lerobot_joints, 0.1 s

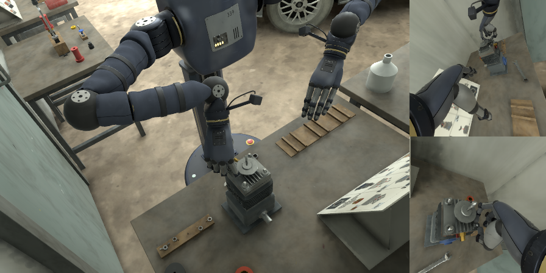R joints 96 55 -106 133 50 -94 113, 454 -237 204, 0 0 -100, 84 -55 0, 0, tips 9 38 106, 27 56 108, 6 45 71, -10 41 64, -22 40 58. L joints 83 57 -87 126 82 -43 9, 440 75 248, 3 -19 -98, -47 87 -18, 96, tips 15 14 122, 21 -109 123, 4 -109 124, -13 -109 121, -28 -107 100. Torso joints 700. Base. Camera 896 -456 894, -63 25 -74, 52 84 -16
{"right_j1.pos": 96.0, "right_j2.pos": 55.3, "right_j3.pos": -105.9, "right_j4.pos": 133.1, "right_j5.pos": 50.5, "right_j6.pos": -93.9, "right_j7.pos": 112.9, "right_grip.pos": 0, "right_thumb_x.pos": 8.7, "right_thumb_y.pos": 37.6, "right_thumb_z.pos": 105.7, "right_index_x.pos": 26.7, "right_index_y.pos": 56.0, "right_index_z.pos": 108.3, "right_middle_x.pos": 5.9, "right_middle_y.pos": 44.7, "right_middle_z.pos": 71.5, "right_ring_x.pos": -9.7, "right_ring_y.pos": 40.8, "right_ring_z.pos": 63.8, "right_little_x.pos": -21.6, "right_little_y.pos": 40.4, "right_little_z.pos": 57.5, "left_j1.pos": 83.5, "left_j2.pos": 56.9, "left_j3.pos": -86.6, "left_j4.pos": 125.6, "left_j5.pos": 82.3, "left_j6.pos": -43.0, "left_j7.pos": 9.3, "left_grip.pos": 100, "left_thumb_x.pos": 15.3, "left_thumb_y.pos": 14.4, "left_thumb_z.pos": 121.7, "left_index_x.pos": 21.3, "left_index_y.pos": -108.5, "left_index_z.pos": 123.1, "left_middle_x.pos": 3.7, "left_middle_y.pos": -108.9, "left_middle_z.pos": 123.9, "left_ring_x.pos": -12.8, "left_ring_y.pos": -109.4, "left_ring_z.pos": 120.8, "left_little_x.pos": -27.9, "left_little_y.pos": -106.8, "left_little_z.pos": 100.0, "t1.pos": 699.7, "forward.pos": 0.0, "left.pos": 0.0, "turn_left.pos": 0.0}

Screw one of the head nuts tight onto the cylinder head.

{"right_j1.pos": 96.0, "right_j2.pos": 55.3, "right_j3.pos": -106.0, "right_j4.pos": 133.0, "right_j5.pos": 50.5, "right_j6.pos": -93.8, "right_j7.pos": 112.9, "right_grip.pos": 0, "right_thumb_x.pos": 13.6, "right_thumb_y.pos": 41.4, "right_thumb_z.pos": 104.4, "right_index_x.pos": 22.7, "right_index_y.pos": 52.0, "right_index_z.pos": 106.3, "right_middle_x.pos": 5.9, "right_middle_y.pos": 44.7, "right_middle_z.pos": 70.7, "right_ring_x.pos": -9.7, "right_ring_y.pos": 40.8, "right_ring_z.pos": 63.1, "right_little_x.pos": -21.4, "right_little_y.pos": 40.4, "right_little_z.pos": 57.6, "left_j1.pos": 83.5, "left_j2.pos": 56.8, "left_j3.pos": -86.6, "left_j4.pos": 125.6, "left_j5.pos": 82.3, "left_j6.pos": -43.0, "left_j7.pos": 9.3, "left_grip.pos": 100, "left_thumb_x.pos": 15.4, "left_thumb_y.pos": 14.5, "left_thumb_z.pos": 121.7, "left_index_x.pos": 21.4, "left_index_y.pos": -108.5, "left_index_z.pos": 123.2, "left_middle_x.pos": 3.7, "left_middle_y.pos": -108.9, "left_middle_z.pos": 123.8, "left_ring_x.pos": -12.8, "left_ring_y.pos": -109.6, "left_ring_z.pos": 120.7, "left_little_x.pos": -28.1, "left_little_y.pos": -107.2, "left_little_z.pos": 99.4, "t1.pos": 699.6, "forward.pos": 0.1, "left.pos": 0.0, "turn_left.pos": 0.0}
